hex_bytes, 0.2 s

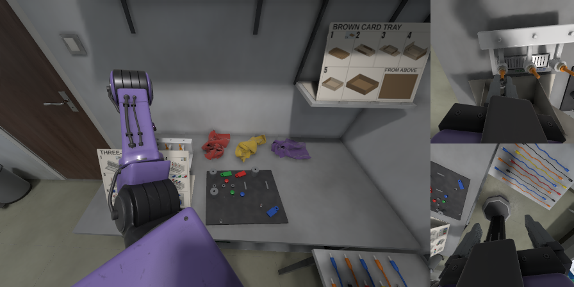R 371 290 -5, 0 100 0, 60 0 -80, 94. L -357 596 608, 0 100 0, 95 0 -30, 13. Base. Head 53 45. Camera 783, 0 71 70, 100 0 0

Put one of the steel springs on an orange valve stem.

8008008008008008000007FC80E83C800800800ECA800800800800800
